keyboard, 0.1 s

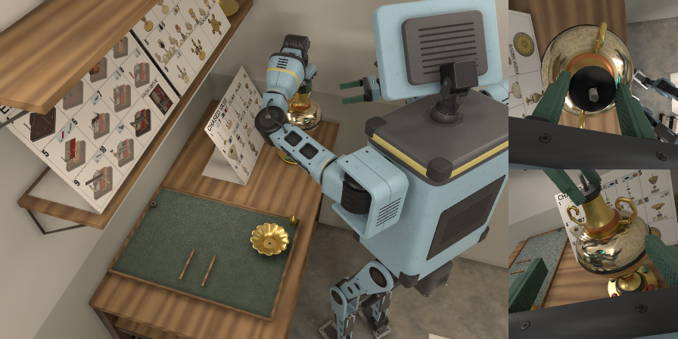R 323 949 1242, -97 25 4, 9 20 98, 110. L 166 932 1261, 18 96 23, 79 0 -61, 50. Base. Camera 1274, -1 74 67, 100 1 0

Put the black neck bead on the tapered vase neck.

L> f2 x10
